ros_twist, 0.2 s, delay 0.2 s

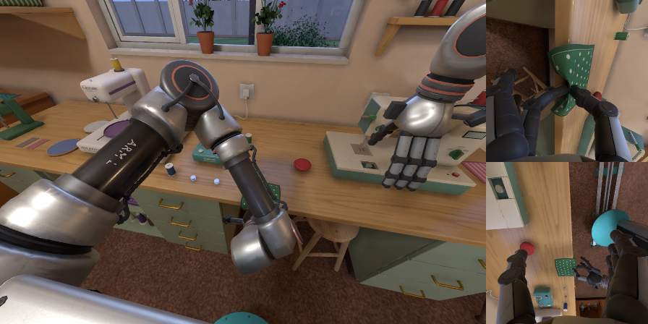R 477 -262 456, 0 0 -100, -100 0 0, 126, tips 0 -75 145, 23 74 146, 0 74 147, -23 74 147. L 449 19 210, 82 0 -57, 57 -1 82, 0, tips 0 12 144, 23 -82 143, 0 -6 145, -23 -83 142. Base. Camera 131 15 714, 72 14 -68, 18 -98 0

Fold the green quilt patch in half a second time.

right_twist: {linear: {x: 0.000, y: 0.000, z: 0.000}, angular: {x: 0.00, y: 0.00, z: 0.00}}
right_gripper: {position: 0.126}
right_thumb: {thumb_x: 0.000, thumb_y: 0.000, thumb_z: 0.000}
right_index: {index_x: 0.000, index_y: 0.000, index_z: 0.000}
right_middle: {middle_x: 0.000, middle_y: 0.000, middle_z: 0.000}
right_ring: {ring_x: 0.000, ring_y: 0.000, ring_z: 0.000}
left_twist: {linear: {x: 0.024, y: 0.002, z: 0.062}, angular: {x: -0.02, y: 0.59, z: 0.00}}
left_gripper: {position: 0.000}
left_thumb: {thumb_x: 0.000, thumb_y: 0.000, thumb_z: 0.000}
left_index: {index_x: 0.000, index_y: 0.000, index_z: 0.000}
left_middle: {middle_x: 0.000, middle_y: 0.000, middle_z: 0.000}
left_ring: {ring_x: 0.000, ring_y: 0.000, ring_z: 0.000}
cmd_vel: {linear: {x: 0.000, y: 0.000}, angular: {z: 0.00}}
